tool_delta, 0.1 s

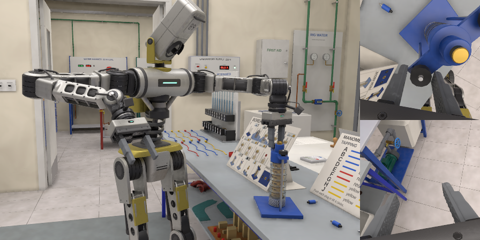R -101 219 862, 46 69 -55, -77 0 -64, 65. L 359 244 1171, 0 100 0, -86 0 -51, 37. Base. Camera 476, 0 13 99, 100 -1 0

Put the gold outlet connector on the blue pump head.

R500500500 L500500478 B500500500
